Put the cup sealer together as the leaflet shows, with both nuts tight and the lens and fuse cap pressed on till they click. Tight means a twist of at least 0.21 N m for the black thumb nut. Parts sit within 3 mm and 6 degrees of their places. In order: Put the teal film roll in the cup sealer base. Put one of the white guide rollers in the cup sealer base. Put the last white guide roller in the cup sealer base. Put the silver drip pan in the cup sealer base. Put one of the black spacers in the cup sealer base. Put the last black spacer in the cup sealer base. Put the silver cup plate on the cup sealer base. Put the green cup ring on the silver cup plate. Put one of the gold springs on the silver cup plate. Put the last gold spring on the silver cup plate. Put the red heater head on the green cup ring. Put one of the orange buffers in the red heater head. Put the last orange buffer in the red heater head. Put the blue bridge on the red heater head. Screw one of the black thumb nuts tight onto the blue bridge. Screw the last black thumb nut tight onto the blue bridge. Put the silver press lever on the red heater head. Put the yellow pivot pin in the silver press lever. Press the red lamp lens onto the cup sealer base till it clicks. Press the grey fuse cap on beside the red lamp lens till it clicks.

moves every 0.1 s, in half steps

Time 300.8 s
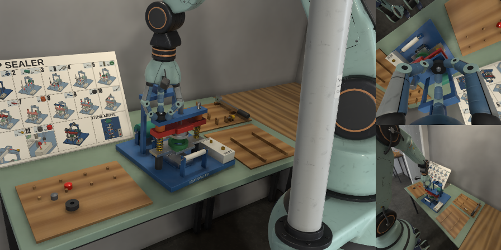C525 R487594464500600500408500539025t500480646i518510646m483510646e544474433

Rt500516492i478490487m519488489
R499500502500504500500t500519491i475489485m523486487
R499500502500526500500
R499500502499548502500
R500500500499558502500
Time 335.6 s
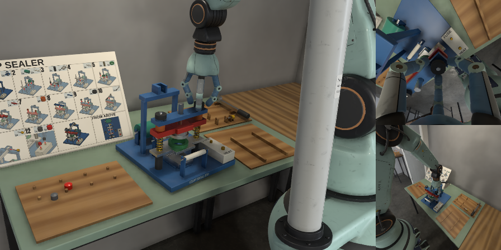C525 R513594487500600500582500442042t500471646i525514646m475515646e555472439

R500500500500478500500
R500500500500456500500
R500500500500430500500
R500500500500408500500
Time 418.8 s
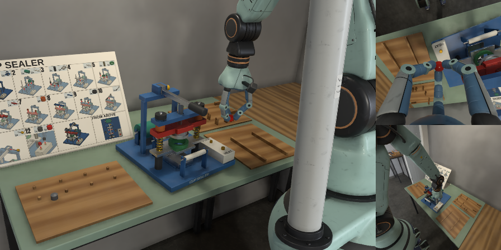C525 R536602485500600500401500515014t500486646i514508646m488507646e562470438

R495556502
R495554502
R493556501
R493552501t501514493m518491489
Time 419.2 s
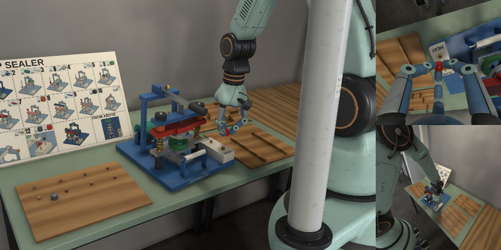C525 R535614485500600500401500515014t500486646i514508646m488507646e557476447

R496542500
R496532500
R498524499
R498512499
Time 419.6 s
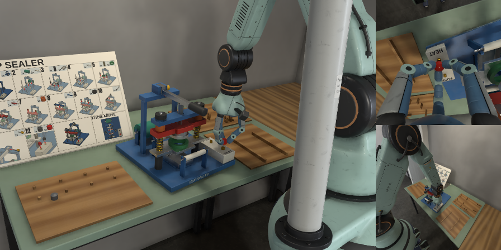C525 R534621485500600500401500515014t500486646i514508646m488507646e553480452

hold
hold
hold
R502502501
hold
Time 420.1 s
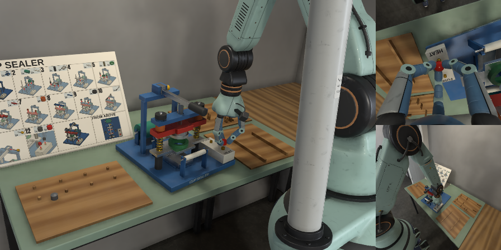C525 R534621485500600500401500515014t500486646i514508646m488507646e553480453

R501504498
R501506498
R501506498
R500506500
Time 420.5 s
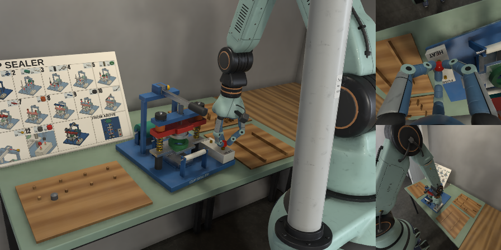C525 R534622485500600500401500515014t500486646i514508646m488507646e553481453

R501506498
hold
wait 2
R498502499
R497504501
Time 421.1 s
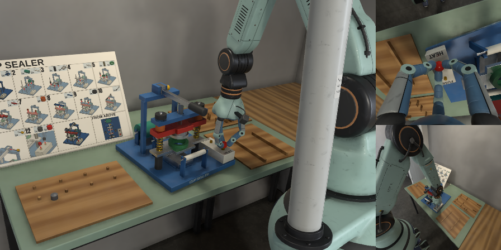C525 R534623485500600500401500515014t500486646i514508646m488507646e552481454

R499504502t501513493m518492489
R502504501
R502506501
R500506500
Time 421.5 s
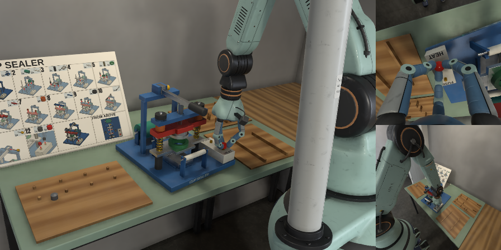C525 R534624485500600500401500515014t500486646i514508646m488508646e552482455

R500506500
R501506498
hold
R498504499
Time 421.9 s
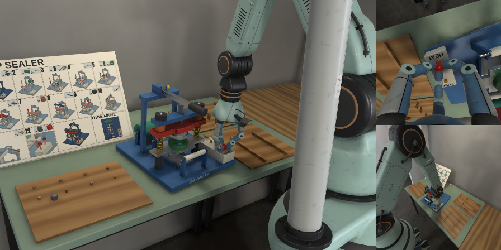C525 R534625485500600500401500515014t500486646i514508646m488508646e551483455

hold
R500502500
hold
R500502500
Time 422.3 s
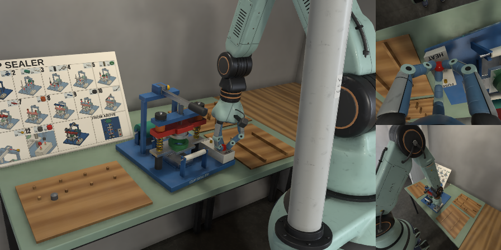C525 R534626485500600500401500515014t500486646i514508646m488508646e551483456

hold
hold
Rt501516491i476487483m521489486
R500502500t501522487i470483476m528485479
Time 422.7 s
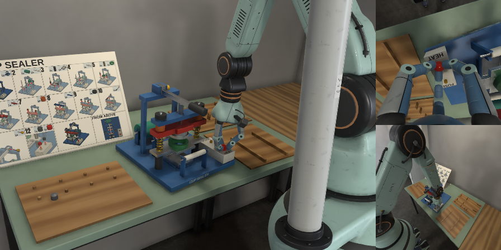C525 R534626485500600500401500515014t500486646i514508646m488508646e551483456

R500504500t501523486i469483475m529485478
R500506500t501523486
R500508500t501523486i469483476
R501510498t501522486
R501510498t501522486
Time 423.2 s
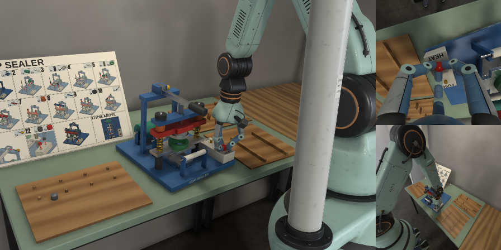C525 R534626485500600500401500515013t500487645i514508645m488507645e551483456

R500512500
R500512500t501522487i469484477
Rt500523486i470483478m529483477
hold
hold
R501514498
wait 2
R498516499
hold
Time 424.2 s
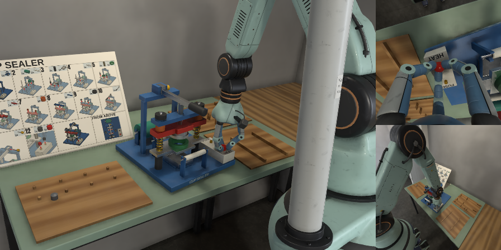C525 R534626485500600500401500515012t500487645i514507645m488507645e551483456

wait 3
R501514498
R500510500
R500508500
R498504499
R498502499
R499500497
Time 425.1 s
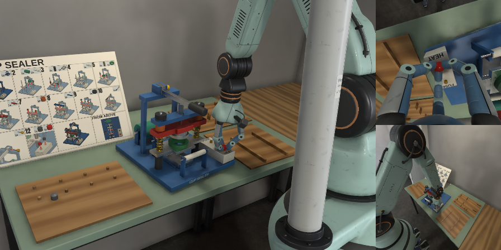C525 R534626485500600500401500515012t500487645i514507645m488507645e551483456

R501496498
hold
R500496500
hold
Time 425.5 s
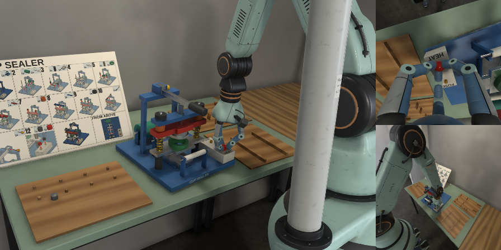C525 R534626485500600500401500515013t500487645i514507645m488507645e551483456

hold
hold
hold
R500498500
R501494498
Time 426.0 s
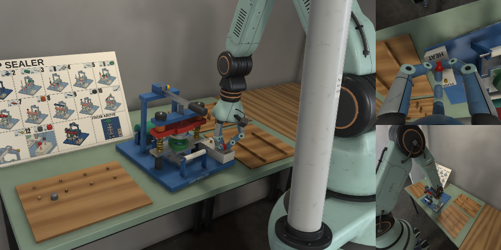C525 R534625485500600500401500515013t500487645i515507645m488507645e551483455

R501492498
R500492500
R500494500
R498496499
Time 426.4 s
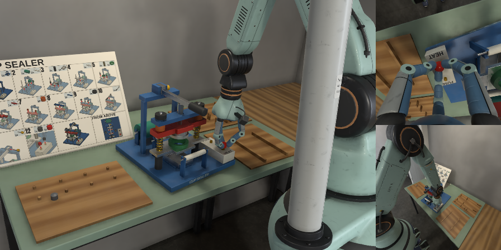C525 R534624485500600500401500515013t500487645i515507645m488507645e552481454

hold
R500502500
R502504501
R500506500
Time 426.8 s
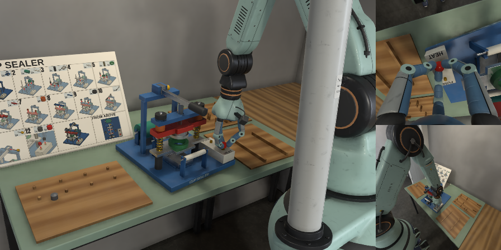C525 R534624485500600500401500515013t500487645i515507645m488507645e552482454

R500508500
R500508500
R500508500i469485477m528483478
R500506500
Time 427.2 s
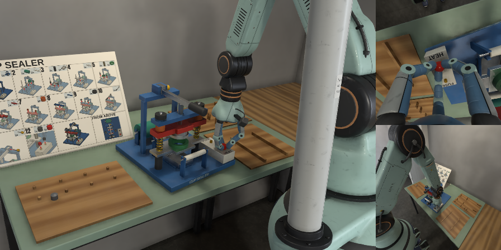C525 R534625485500600500401500515013t500487645i515507645m488507645e551483455

R500504500
R500504500
hold
hold
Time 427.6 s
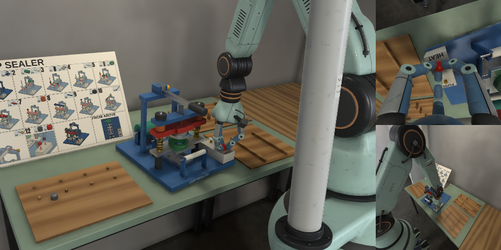C525 R534626485500600500401500515012t500487645i514507645m488506645e551483456

Rt500518490i476487484m523487484
Rt500506497i491495496m508495496
Rt500499500i501501500m499500500
Rt500497500i503502500m498502500
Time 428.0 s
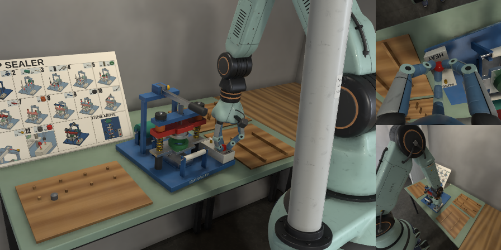C525 R534626485500600500401500515016t500485646i515508646m486507646e551483456

Rt500496500i503502500m497502500
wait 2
Rt500499500m498501500
Rt500498500i501501500m498502500
R500498500t500497501i501501501m498502501
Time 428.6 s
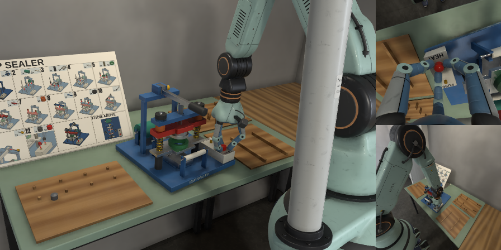C525 R534626485500600500401500515023t500481646i518509646m483509646e551483456

R498494499m498501501
R498490499i501501501
R497488501
R499488502m499501500
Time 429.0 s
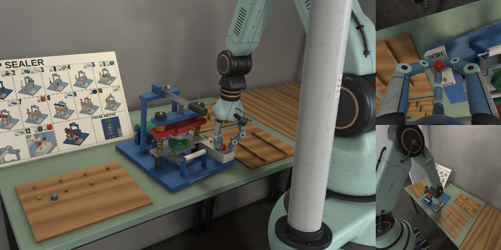C525 R534624485500600500401500515027t500479647i519511647m482510647e551482455

R499490502
R500492500
R500494500
hold
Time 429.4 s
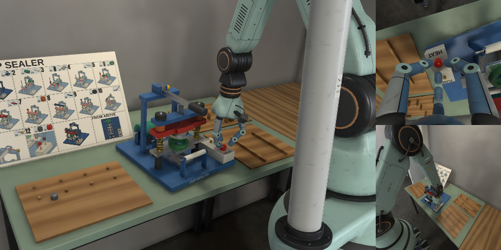C525 R534622485500600500401500515028t500479647i519511647m481511647e552481453

hold
hold
Rt500505500i495498500m504497500
hold
Rt500505500i495497500m505497500
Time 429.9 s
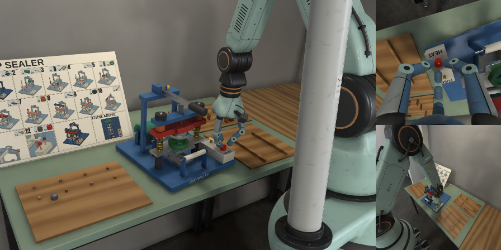C525 R534622485500600500401500515020t500483647i515509647m484509647e552481453

Rt500505500i495497500m505497500
Rt500505500i495497500m505498500
Rt500505500i495497500m505497500
Rt500505500i495497500m505497500
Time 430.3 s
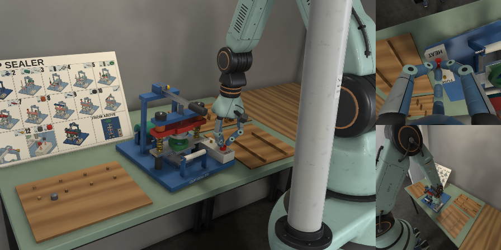C525 R534622485500600500401500515008t500488647i510506647m489506647e552481453

Rt500505500i495497500m505497500
Rt500505500i495497500m505497500
Rt500505500i495497499m505497499
Rt500505497i492495495m508496495
R500504500
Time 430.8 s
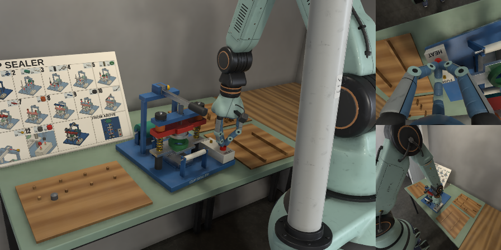C525 R534622485500600500401500515000t500493647i507504648m493504647e552481453

R500506500
R502506501
R502508501
R502512501
R502514501
R502518501
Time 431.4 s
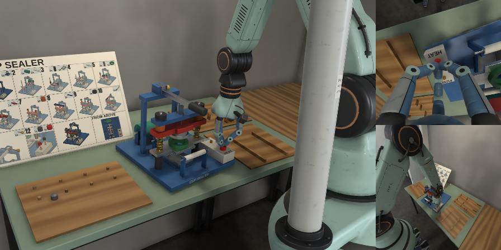C525 R534623485500600500401500515000t500493646i507504646m494504646e552481454

R502520501
R500524500
R500526500
R500528500
R500530500
R500532500
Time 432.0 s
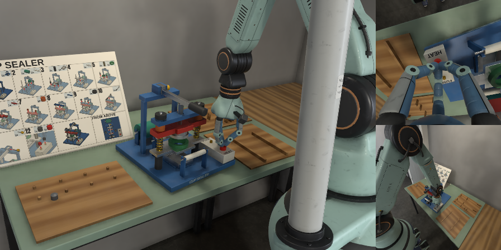C525 R534623485500600500401500515000t500493645i507504646m493504645e552481454

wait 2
R500528500
R500526500
R501520498
R501512498
R501506498
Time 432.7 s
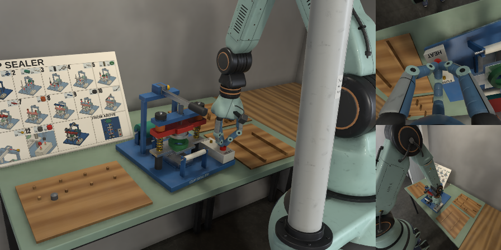C525 R534623485500600500401500515000t500493646i507504646m493504646e552481453

R501502498
R501500498
R501498498
R501496498
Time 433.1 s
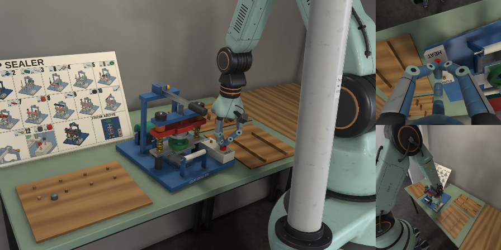C525 R534622485500600500401500515000t500493646i506504646m493504646e552481453

Ri493496496
Rt500505497i492495495m507496496
Rt500506497i491495494m509495495
Ri490494494
Rt500501498i496498496m504498497
Rt500492500i506503499m494503499
Rt500486501i512507501m488507501
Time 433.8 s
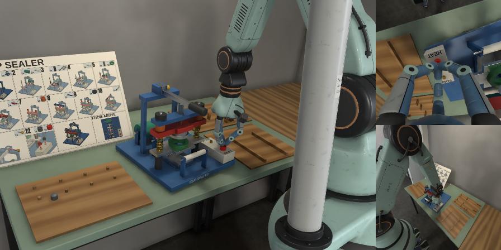C525 R534622484500600500401500515004t500489645i508504645m492504645e552480453

Ri512507501m488507501
Rt500492501
hold
hold
R500502500
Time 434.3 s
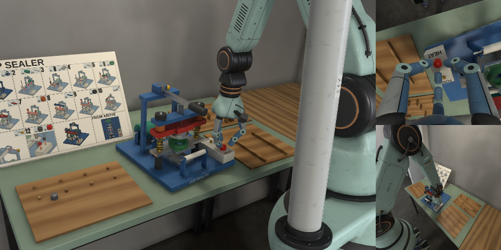C525 R534622484500600500401500515027t500478647i519511646m481510646e552480453

R502504501
R501506503
R499510502
R500512500
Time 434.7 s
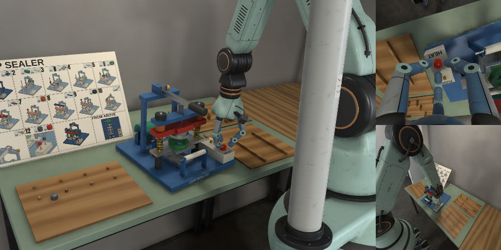C525 R534623485500600500401500515027t500478647i519511646m481511646e552481454

R500512500
R500510500
R500508500
R500506500
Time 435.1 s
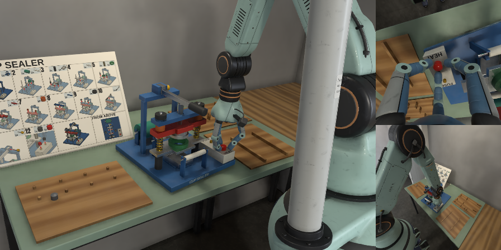C525 R534625485500600500401500515027t500478647i519511646m481511646e551483455

hold
R500502500
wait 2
Rt500505500i496498500m504498500
hold
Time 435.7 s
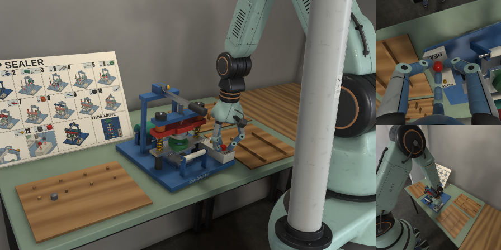C525 R534626485500600500401500515026t500479647i519510646m481510646e551483456

Rt500505500
Rt500505500i496498500m504498500
Rt500500499i496498500m504498500
Rt500500499i496498500
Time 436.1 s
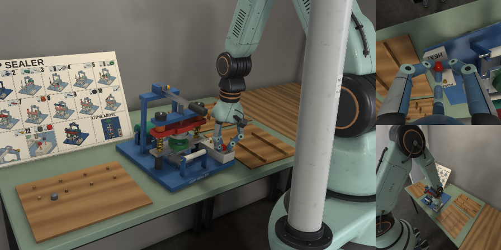C525 R534626485500600500401500515018t500482647i514508647m486508647e551483456

Rt500504499i498499499m502499499
Rt500508498i494497497m505497497
Rt500511495i491495494m509495494
Rt500511495i490494494m510494494
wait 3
R500498500
hold
hold
R501498498
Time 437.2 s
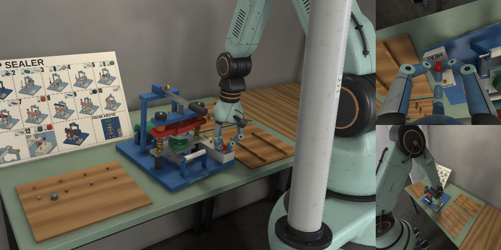C525 R534626485500600500401500515015t500484647i513508646m486508646e551483456

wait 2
Rt500507497i493495496m507495496
Rt500502499i498498499m503498499
Rt500499500i501501500m499500500
Rt500497500i503502500m497502500
Rt500495500i504502500m496502500
Rt500496500
hold
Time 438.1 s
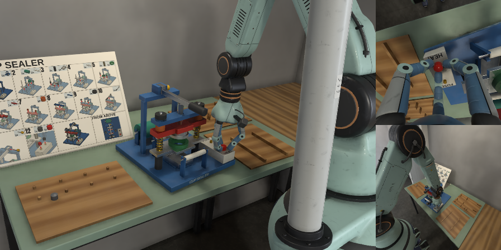C525 R534626485500600500401500515024t500479647i517510646m482510646e551483455

Ri502501500
R499498502t500499500
R500492500
R500482500
R501464498
